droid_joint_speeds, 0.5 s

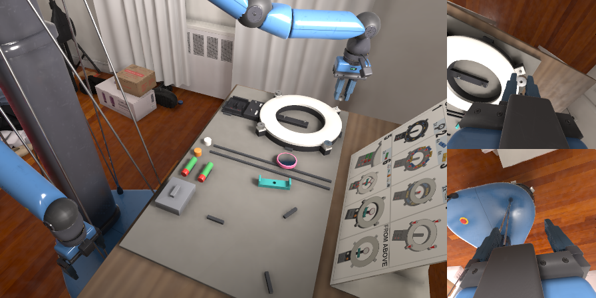R joints -2 -34 86 0 -52 2, 136 -214 554, 0 0 -100, 0 -100 0, 94. L joints 30 50 39 0 -89 80, 618 523 852, 0 0 -100, 94 34 0, 21. Torso joints 659. Base. Camera 658 -408 1393, -32 65 -69, 88 47 3

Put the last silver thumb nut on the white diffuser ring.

[0.00, 0.00, 0.00, 0.00, 0.00, 0.00, 0.00, 0.00, 0.06, -0.24, 0.01, 0.17, 0.00, 1.00, 0.000, 0.000, 0.000, 0.000]
